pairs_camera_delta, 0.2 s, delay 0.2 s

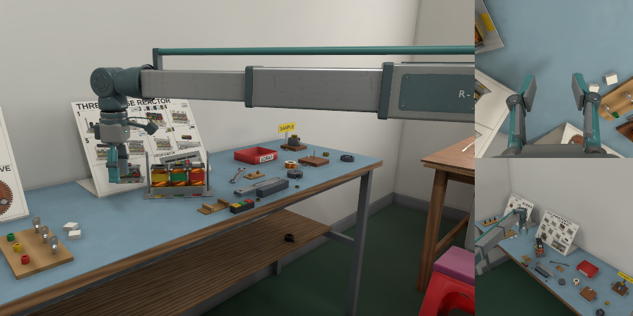R -301 40 888, -1 96 27, -4 27 -96, 50. Base. Camera 384, 1 -97 -26

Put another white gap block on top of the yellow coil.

position x=-76 y=+52 z=-64 rotation rx=-0.2 ry=+4.1 rz=+1.5 | base forward=+0 left=+0 turn_left=+0.0
